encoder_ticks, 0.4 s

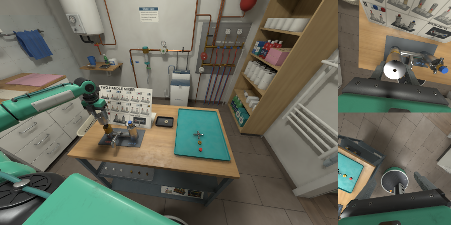R joints 100 83 -82 123 -79 104 -104, 420 -421 1142, 0 0 -100, -57 -82 0, 110. L joints 54 89 -57 100 89 -88 27, 467 597 1013, 0 0 -100, 27 -96 0, 54. Torso joints 682. Base. Camera 133 30 1482, 71 26 -65, 35 -94 0
3186,2993,1114,3450,1149,3231,869,110,2668,3056,1404,3188,3057,1046,2356,54,682,0,0,2048

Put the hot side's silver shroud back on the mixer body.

3186,2993,1114,3450,1149,3231,869,110,2648,3054,1391,3187,3049,1078,2357,49,682,0,0,2048
